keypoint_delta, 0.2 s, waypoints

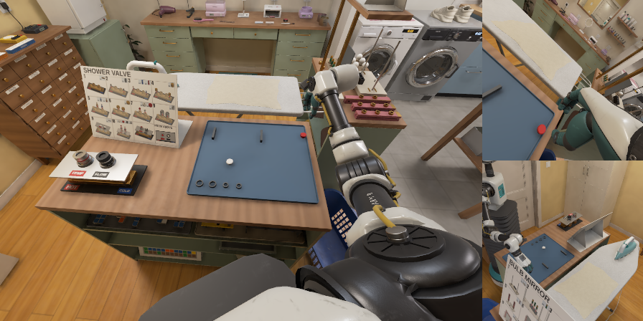R 279 493 662, 0 100 -1, -7 0 100, 41, tips 15 20 124, 24 75 125, 6 76 125, -10 40 65, -21 39 59. Base. Head -25 50. Camera 643, 0 77 63, 100 0 0

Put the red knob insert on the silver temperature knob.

R501547503502500497497499506t500498500i500502500m500501501r500500501l500500500 B500500500 E500500
